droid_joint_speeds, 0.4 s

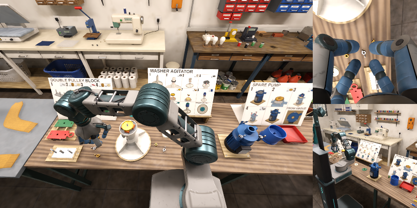R joints -4 -79 36 72 0 73 -44, 283 472 185, 0 -1 -100, -61 80 -1, 31, tips 0 -26 156, 23 0 156, 0 24 156, -24 0 156. Torso joints 594. Base. Head 3 49. Camera 18 168 764, 66 3 -75, 5 -100 0

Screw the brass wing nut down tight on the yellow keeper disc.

[-0.27, 0.18, 0.48, -0.18, -0.03, -0.29, -0.16, 0.79, 0.000, -0.022, 0.012, 0.043, 0.000, 0.020, 0.000, 0.038, 0.019, -0.041, 0.000, 0.020, -0.001, 0.000, 0.000, 0.000, 0.00, 0.00]
